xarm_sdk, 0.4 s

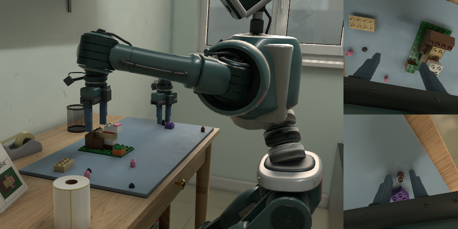R 434 -362 32, 0 0 -100, -42 -91 0, 36. L 480 111 124, 0 0 -100, 4 -100 0, 82. Base. Camera -134 1160 449, 32 -92 -23, -94 -34 4
right.set_servo_cartesian([434.3, -362.3, 32.3, -179.9, 0.2, -24.8])
right.set_gripper_position(278)
left.set_servo_cartesian([479.7, 110.5, 123.6, 179.7, 0.1, 2.6])
left.set_gripper_position(635)
base.move(0.0, 0.0, 0.0)

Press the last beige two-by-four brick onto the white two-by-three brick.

right.set_servo_cartesian([434.4, -362.3, 32.4, -180.0, 0.2, -24.8])
left.set_servo_cartesian([505.0, 183.2, 90.9, 180.1, 0.1, 5.3])
base.move(-0.1, 0.0, 0.0)
